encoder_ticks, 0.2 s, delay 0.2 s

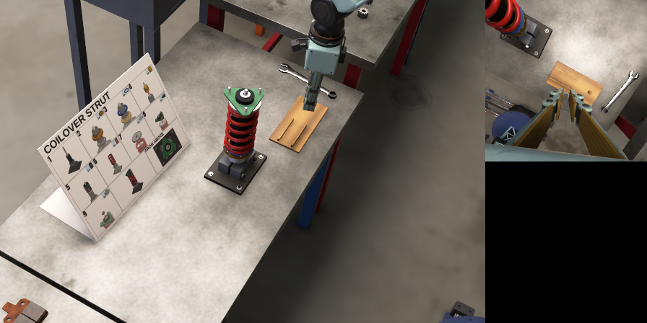R joints 14 48 98 0 33 -35, 818 -202 140, 1 0 -100, 36 -93 0, 16. Torso joints 155. Camera 431 1146 1520, 25 -59 -77, -87 -48 9
2212,2595,3166,2049,2427,1645,16,155

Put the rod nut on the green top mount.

2212,2590,3158,2046,2445,1608,0,155
